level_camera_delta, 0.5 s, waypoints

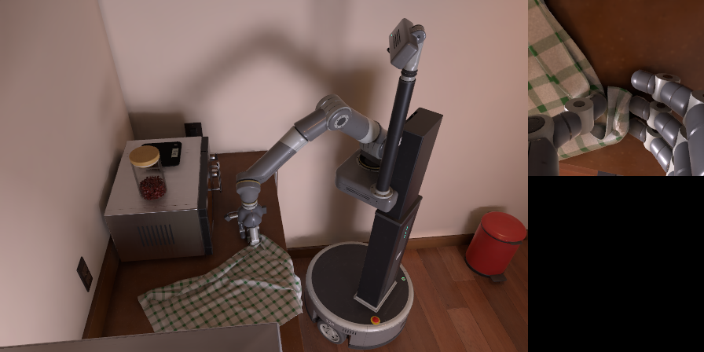R -67 1228 1090, 1 100 -5, -26 5 96, 23, tips 0 -22 173, 30 24 177, 0 24 177, -30 25 177. Camera 2166, -1 64 77, 100 1 0

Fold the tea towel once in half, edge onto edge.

R502501496501500501488t500506500i500494500m500495500r500494500
